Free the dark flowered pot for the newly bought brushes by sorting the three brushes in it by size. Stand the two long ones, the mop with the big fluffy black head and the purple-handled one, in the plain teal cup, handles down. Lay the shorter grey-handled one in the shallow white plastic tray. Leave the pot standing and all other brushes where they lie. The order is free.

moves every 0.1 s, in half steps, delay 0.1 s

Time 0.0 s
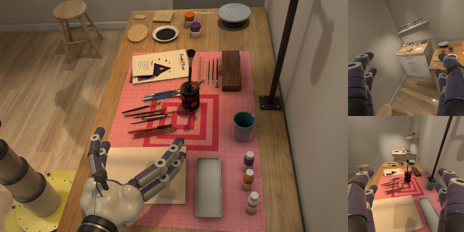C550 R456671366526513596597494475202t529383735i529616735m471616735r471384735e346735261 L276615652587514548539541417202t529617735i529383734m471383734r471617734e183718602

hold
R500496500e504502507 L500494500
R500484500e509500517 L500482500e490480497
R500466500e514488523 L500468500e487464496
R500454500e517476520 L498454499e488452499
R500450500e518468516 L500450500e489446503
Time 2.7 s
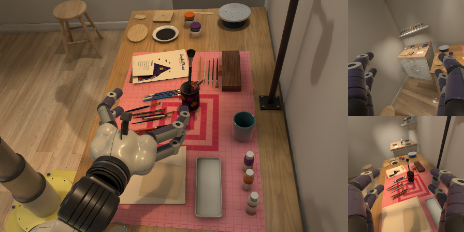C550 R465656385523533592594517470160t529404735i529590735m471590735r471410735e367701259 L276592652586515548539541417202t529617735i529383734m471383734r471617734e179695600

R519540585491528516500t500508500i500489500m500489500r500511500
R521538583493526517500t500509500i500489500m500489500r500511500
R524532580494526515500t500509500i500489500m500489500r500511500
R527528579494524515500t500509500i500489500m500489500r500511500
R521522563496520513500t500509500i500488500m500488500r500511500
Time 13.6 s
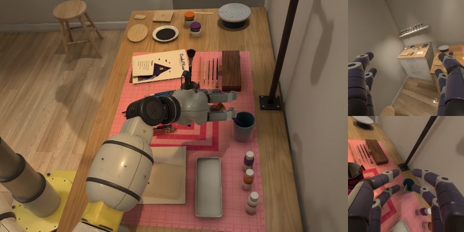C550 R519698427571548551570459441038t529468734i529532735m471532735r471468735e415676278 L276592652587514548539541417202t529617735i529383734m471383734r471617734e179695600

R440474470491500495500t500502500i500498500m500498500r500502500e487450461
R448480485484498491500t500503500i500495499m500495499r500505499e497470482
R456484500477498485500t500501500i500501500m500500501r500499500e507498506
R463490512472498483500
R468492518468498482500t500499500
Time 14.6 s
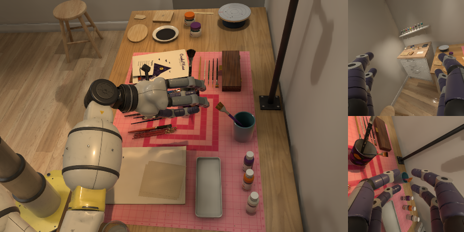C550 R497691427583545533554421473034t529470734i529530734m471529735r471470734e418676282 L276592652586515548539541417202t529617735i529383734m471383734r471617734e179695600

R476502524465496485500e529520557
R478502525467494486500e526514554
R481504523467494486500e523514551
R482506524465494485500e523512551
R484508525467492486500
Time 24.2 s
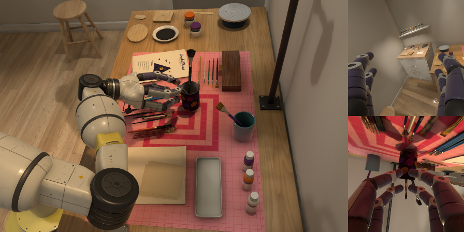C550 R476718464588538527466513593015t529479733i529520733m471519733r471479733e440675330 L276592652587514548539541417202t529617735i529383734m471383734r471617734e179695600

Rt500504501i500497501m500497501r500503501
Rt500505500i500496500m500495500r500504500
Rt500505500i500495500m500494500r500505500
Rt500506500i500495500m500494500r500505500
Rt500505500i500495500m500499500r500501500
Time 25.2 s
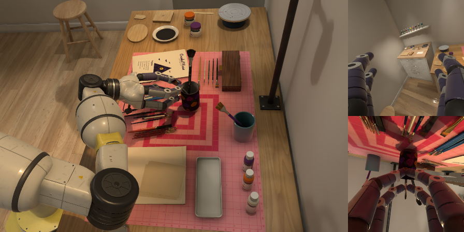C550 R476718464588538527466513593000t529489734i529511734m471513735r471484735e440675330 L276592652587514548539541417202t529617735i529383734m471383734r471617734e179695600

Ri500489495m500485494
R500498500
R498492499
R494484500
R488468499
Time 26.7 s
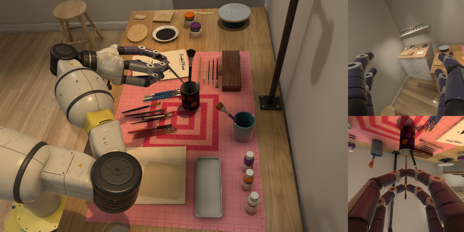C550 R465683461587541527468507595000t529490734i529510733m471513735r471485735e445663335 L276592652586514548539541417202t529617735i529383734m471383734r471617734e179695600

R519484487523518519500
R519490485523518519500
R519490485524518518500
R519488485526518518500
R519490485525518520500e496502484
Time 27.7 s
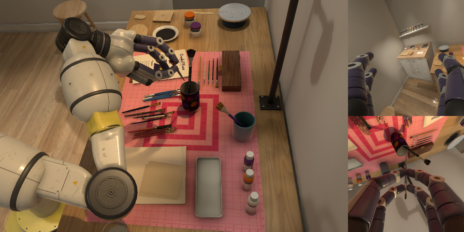C550 R474676453575562524507457590000t529490734i529510733m471513735r471485735e442668329 L276592652587514548539541417202t529617735i529383734m471383734r471617734e179695600

R518490482524518518500
R520496475522518519500
R522504467523518521500
R523512451523516521500
R525522437520516523500
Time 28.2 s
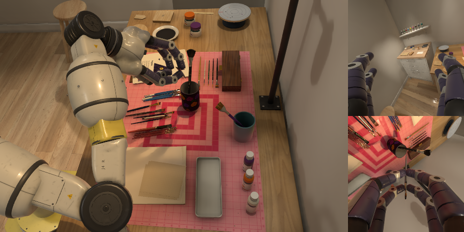C550 R479675447565571527532442574000t529490734i529510733m471513735r471485735e440671322 L276592652587514548539541417202t529617735i529383734m471383734r471617734e179695600

R526530426518518524500e467500409
R528536421517518526500
R526536420517516526500
R526536418517516526500
R528536421517518526500
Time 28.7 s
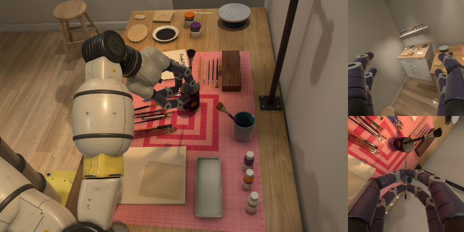C550 R485683428551580532558441556000t529490734i529510733m471513735r471485735e430672297 L276592652587514548539541417202t529617735i529383734m471383734r471617734e179695600

R528536421517518526500
R523536421518516524500
R523536423518516522500
R519534430516514517500
R515530442512512514500
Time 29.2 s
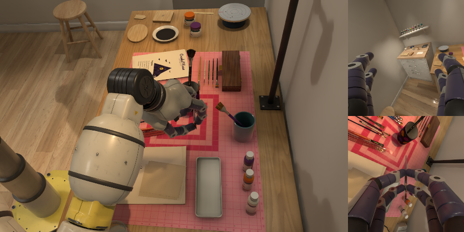C550 R491694406537584540579450534000t529490734i529510733m471513735r471485735e415665273 L276592652587514548539541417202t529617735i529383734m471383734r471617734e179695600

R513528448513512512500e457420433
R511528449513510512500e460380432
R510524451513510512500e463360441
R510524453513510512500
R510524451514510510500
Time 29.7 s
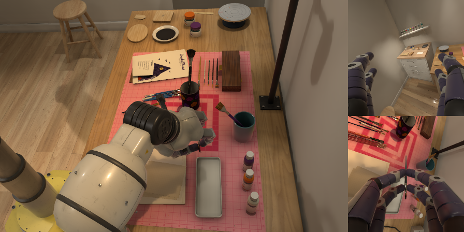C550 R495702392530583547589458519000t529490734i529510733m471513735r471485735e404641255 L276592652587514548539541417202t529617735i529383734m471383734r471617734e179695600

R511534441517512513500e467366478
R516540425520516518500e467392484
R520546412522518519500e467422486
R522550406523518519500e472456488
R518552420522516519500e484490491 L500500500
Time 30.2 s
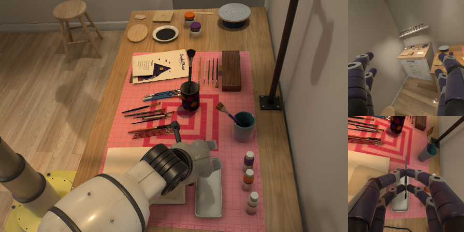C550 R498710378525579555595468503000t529490734i529510733m471513735r471485735e396611250 L276592652587514548539541417202t529617735i529383734m471383734r471617734e179695600

R516548438514514515500
R510542459507510511500
R502530478503506505500
R499518489499502502500
hold
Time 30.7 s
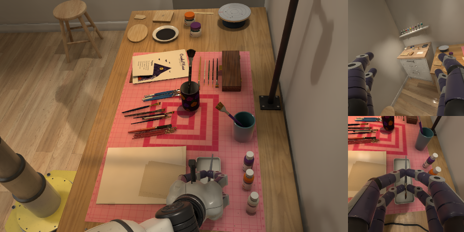C550 R502722361522573565598483486000t529490734i529510733m471513735r471485735e393612248 L276592652587514548539541417202t529617735i529383734m471383734r471617734e179695600

hold
hold
hold
R502510501501500498500
R504520499502500499500
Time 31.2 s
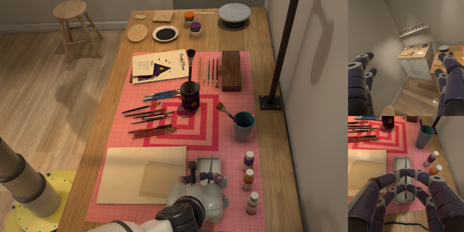C550 R502723360522573565598483486000t529490734i529510733m471512735r471485735e393612248 L276592652587514548539541417202t529617735i529383734m471383734r471617734e179695600

R507532498502498499500
R507542496503498497500
R505542497
R502534501
R502522501
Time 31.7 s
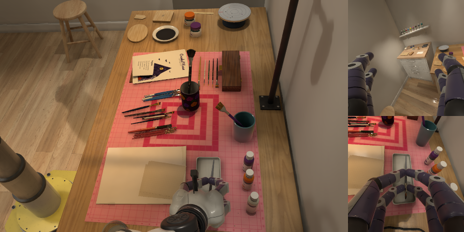C550 R503732360522571567598482487000t529490734i529510733m471512735r471485735e395618249 L276592652587514548539541417202t529617735i529383734m471383734r471617734e179695600

R501512498m500486494
Rt500503498i500495497m500491496r500510496
R498502499t500494500i500504499m500501498r500501498
R500500500500500500500t500489501i500510501m500508500r500494500
R500500500i500511502m500509500r500493500
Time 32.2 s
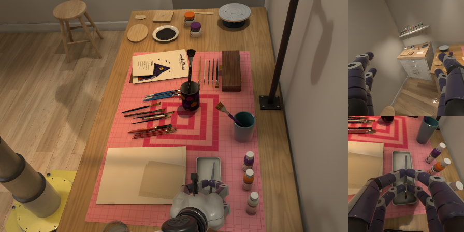C550 R503735360523571567597482487000t529489733i529511733m471513735r471484734e396620249 L276592652587514548539541417202t529617735i529383734m471383734r471617734e179695600

Rt500494501i500508502m500509501r500493501
Rm500504500r500497500
Rm500501500
Rm500499500r500501500
hold
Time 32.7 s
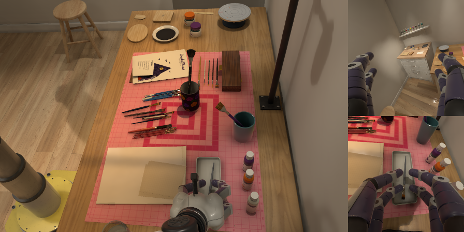C550 R503735360522571567597482487017t529479735i529521735m471523735r471478734e396620249 L276592652587514548539541417202t529617735i529383734m471383734r471617734e179695600

hold
hold
hold
hold
R501492498
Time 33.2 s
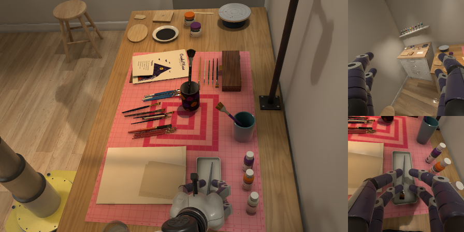C550 R503735360522571567597482487017t529479735i529521735m471522735r471478734e396620249 L276592652587514548539541417202t529617735i529383734m471383734r471617734e179695600

R499482496
R497466497
R494454500502500501500t500494500i500506500m500505500r500494500
R489448517t500485500i500516500m500515500r500485500
R484450539504500501500
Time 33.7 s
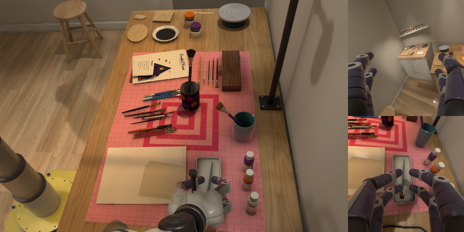C550 R502727360523571567597482486023t529475735i529524735m471524735r471476734e394615248 L276592652587514548539541417202t529617735i529383734m471383734r471617734e179695600

R481458565506500502500t500491500i500510500
R476466587506500502500
R476472595506500502500
R475470599508500502500
R475470599510500501500
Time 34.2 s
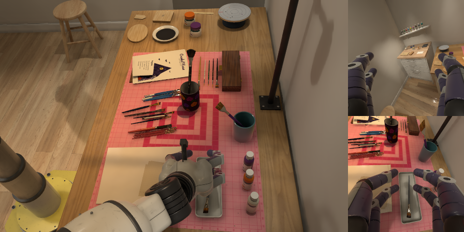C550 R496717381522568570597484485048t529463735i529537735m471537735r471463735e395615249 L276592652586515548539541417202t529617735i529383734m471383734r471617734e179695600

R477470599510500501500
R479470600510500501500
R479470600512502501500
R478468602514502502500
R479468600514502502500
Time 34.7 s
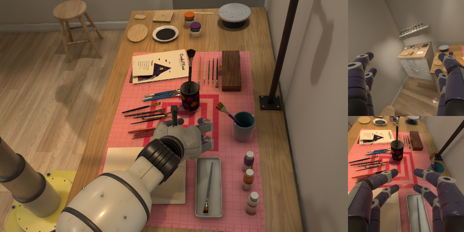C550 R490709406522564574597486482048t529463735i529537735m471537735r471463735e401631252 L276592652586515548539541417202t529617735i529383734m471383734r471617734e179695600

R476468601514500502500
R479470598514500502500
R482472601514502502500
R491476600512502501500
R498478604512502501500
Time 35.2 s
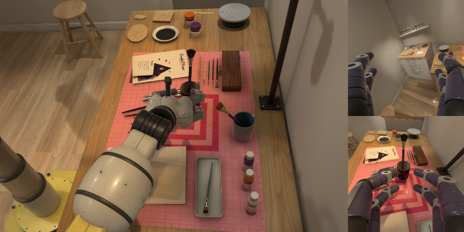C550 R485699437522555581597492479048t529463735i529537735m471537735r471463735e410654263 L276592652586515548539541417202t529617735i529383734m471383734r471617734e179695600

R507482602512502501500
R513488602510502501500
R518492599510502501500
R516498586508502500500
R514502573507504498500
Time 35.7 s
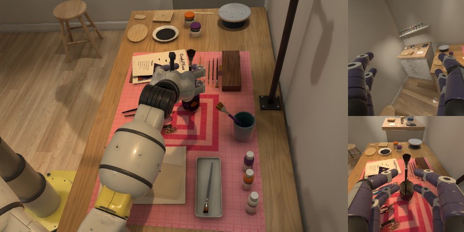C550 R488695465521549585598496478048t529463735i529537735m471537735r471463735e421675286 L276592652586515548539541417202t529617735i529383734m471383734r471617734e179695600

R511506547505504497500
R507510527
R505506510
hold
hold
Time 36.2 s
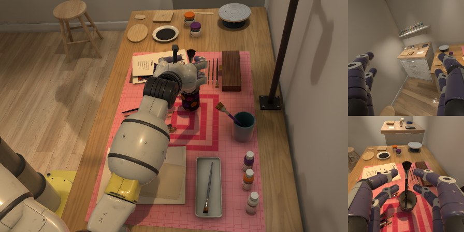C550 R490696475522546586597496477048t529463735i529537735m471537735r471463735e425683298 L276592652586514548539541417202t529617735i529383734m471383734r471617734e179695600

hold
R505508510501502502500
R509516519500502506500
R512522531
R513520535499502502500t500506500i500494500m500494500r500506500
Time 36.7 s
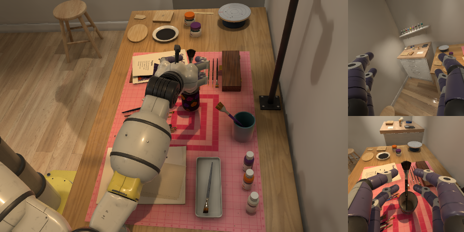C550 R491698477522547586597498476048t529463735i529537735m471537735r471463735e425684300 L276592652586514548539541417202t529617735i529383734m471383734r471617734e179695600

R508516529t500512500i500488500m500488500r500512500
R505512518t500512500i500488500m500488500r500512500
Rt500503499i500495499m500495499r500504499
Rt500502500i500497500m500496500r500503500
Rt500503499i500495499m500495499r500504499
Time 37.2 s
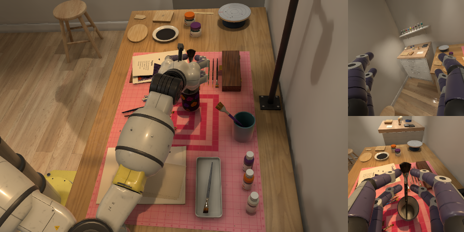C550 R493702483522547585597499475025t529475734i529525735m471526735r471474734e426688307 L276592652586514548539541417202t529617735i529383734m471383734r471617734e179695600

Rt500504500i500496500m500496500r500504500
Rt500504500i500495500m500495500r500504500
Rt500503501i500496501m500496501r500504501
Rt500499500i500501500m500496500
Rm500495500r500505500
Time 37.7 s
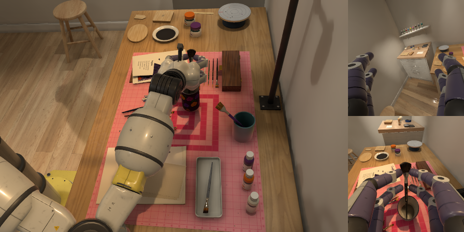C550 R493701483522547585597499475018t529478735i529522735m471520735r471479735e426688306 L276592652587514548539541417202t529617735i529383734m471383734r471617734e179695600

Rm500494500r500506500
Rr500506500
Rt500501500i500497500m500497499r500503499
Rt500505498i500492497m500493496r500507496
R499500502t500508497i500487496m500488494r500512494
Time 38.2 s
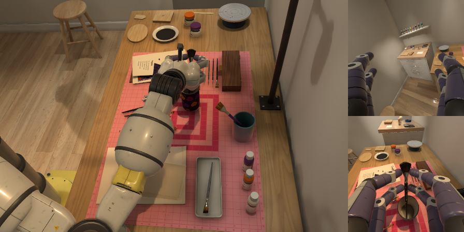C550 R493701483522547585597499475019t529477734i529522734m471517736r471483735e426687306 L276592652587514548539541417202t529617735i529383734m471383734r471617734e179695600

R501494504t500509497i500488495m500486494r500514494
R503484505i500489496
R503468509t500507498e514486510
R503454518e519482520
R503440524e522480530
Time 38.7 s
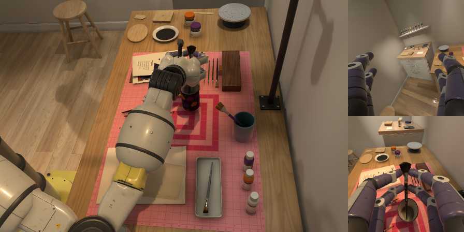C550 R493696485523547585597499475015t529479734i529520734m471516734r471483734e428686308 L276592652586514548539541417202t529617735i529383734m471383734r471617734e179695600

R507428527
R506422529
R508420529
R512420524500502500500
R519424514502504501500
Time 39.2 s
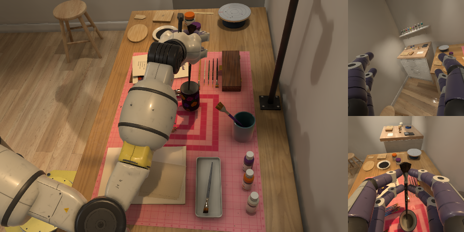C550 R495679492522547585597499475015t529479734i529520734m471516734r471483734e434680318 L276592652586514548539541417202t529617735i529383734m471383734r471617734e179695600

R535444494502506501500
R551464477504510501500
R568480460505516504500e500486479
R576494447505520504500
R576500439505520504500
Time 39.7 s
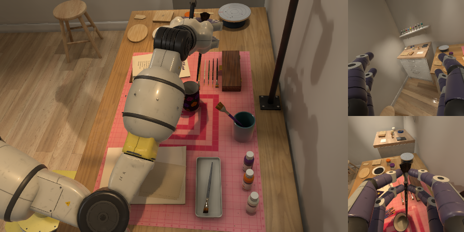C550 R509664487529546584594502466015t529479734i529520734m471516734r471483734e438675320 L276592652587514548539541417202t529617735i529383734m471383734r471617734e179695600

R576506435505520504500
R572504432506520502500
R571504429504522501500
R569504429503522503500e490490464
R567506428503520503500
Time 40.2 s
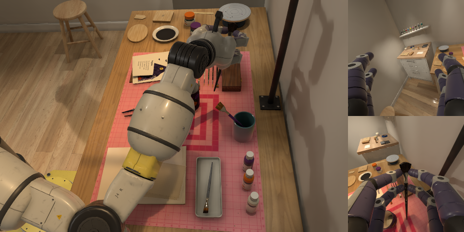C550 R530665468543544579586508449015t529479734i529520734m471516734r471483734e435674311 L276592652587514548539541417202t529617735i529383734m471383734r471617734e179695600

R568506426503522503500
R567506428503522503500
R567504428503522503500
R567506428503522503500
R563506427503522505500e494492479
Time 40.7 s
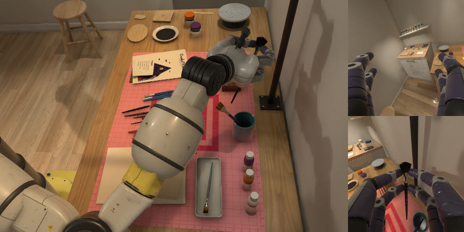C550 R549667448555543571574514435015t529479734i529520734m471516734r471483734e432673304 L276592652587514548539541417202t529617735i529383734m471383734r471617734e179695600

R563510427503524505500e495492482
R552512438503522503500e494498486
R538520451501518502500
R522518467500512500500
R508514486501508498500
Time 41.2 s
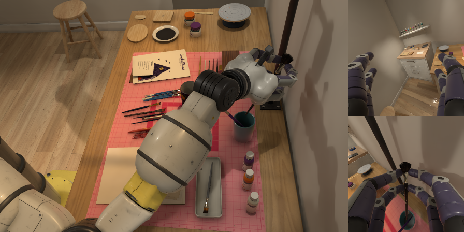C550 R564670431565544562561519423015t529479734i529520734m471516734r471483734e431672299 L276592652587514548539541417202t529617735i529383734m471383734r471617734e179695600

R501510496t500508497m500488495r500512495
hold
hold
hold
R498512501498500499500
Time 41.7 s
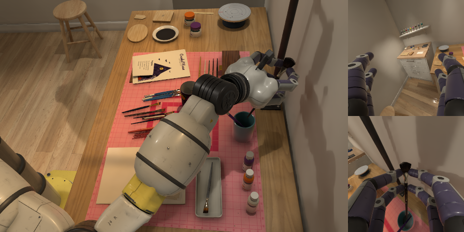C550 R564672429567543561559518422015t529479734i529520734m471516734r471484734e430673298 L276592652587514548539541417202t529617735i529383734m471383734r471617734e179695600

R494526500
R490548499496498499500
R486564498
R482576497499500498500
R479580494e476522476
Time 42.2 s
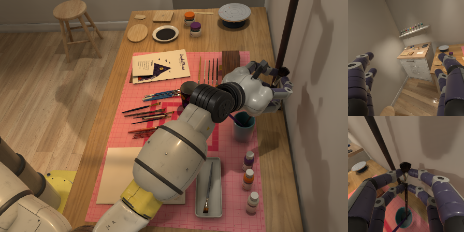C550 R562681429566544560560516422015t529479734i529520734m471516734r471484734e427676297 L276592652587514548539541417202t529617735i529383734m471383734r471617734e179695600

R481574494
R485560494
R490542497
R494522498t500506497i500492497m500491496r500509496
R496508499t500502499i500497499m500497499r500503499
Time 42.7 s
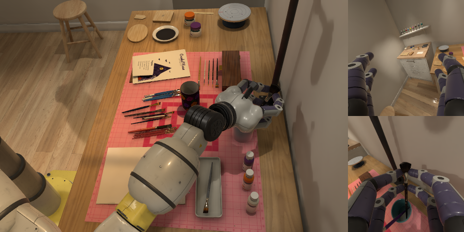C550 R558700428567543560560515422015t529479734i529520734m471516734r471484734e422682292 L276592652587514548539541417202t529617735i529383734m471383734r471617734e179695600

Rt500499500i500501500m500501500r500499500
Rt500497500i500503500m500503500r500497500
Rt500495500i500505500m500505500r500495500
Rt500483500i500517500m500521499r500479499
Rt500486501i500514501m500519500r500482500
Rt500492500m500514500
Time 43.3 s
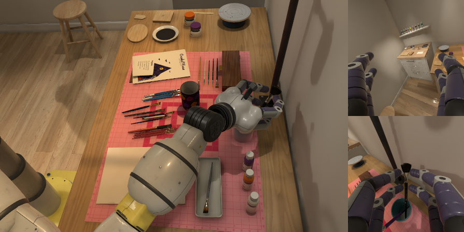C550 R557700428567544560560515422030t529471734i529526734m471523734r471476734e422682292 L276592652587514548539541417202t529617735i529383734m471383734r471617734e179695600

hold
Rt500501500
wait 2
R497494497
R489486495
R477472487
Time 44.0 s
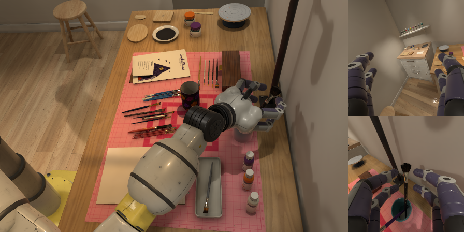C550 R557700428567544560560515422047t529463734i529536735m471537734r471463734e422682292 L276592652587514548539541417202t529617735i529383734m471383734r471617734e179695600

R466460480
R459448471
R451440469e485450445
R443432468
R440432472
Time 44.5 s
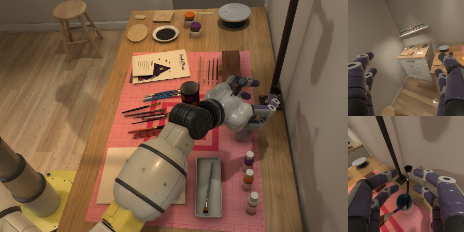C550 R547688421568543560560515421047t529463734i529536735m471537734r471463734e418674281 L276592652587514548539541417202t529617735i529383734m471383734r471617734e179695600

R448442478
R458452481
R469462486
R480476490
R491492495
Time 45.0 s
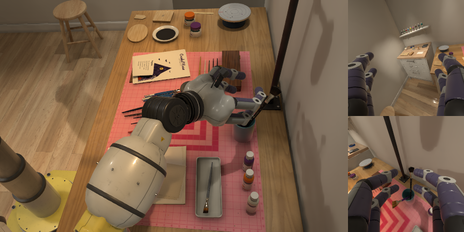C550 R534672415568543560560515421047t529463734i529536735m471537734r471463734e413662270 L276592652587514548539541417202t529617735i529383734m471383734r471617734e179695600

hold
hold
hold
hold
hold
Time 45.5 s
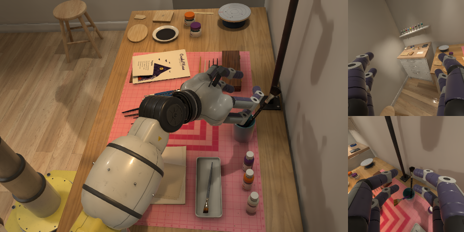C550 R533671415567544560560515422047t529463734i529536735m471537734r471463734e413661268 L276592652587514548539541417202t529617735i529383734m471383734r471617734e179695600

hold
hold
hold
hold
hold
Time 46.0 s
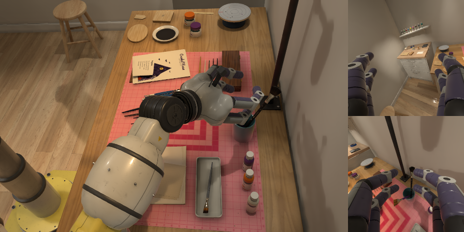C550 R533671415567544560560515422047t529463734i529536735m471537734r471463734e413661268 L276592652587514548539541417202t529617735i529383734m471383734r471617734e179695600

done
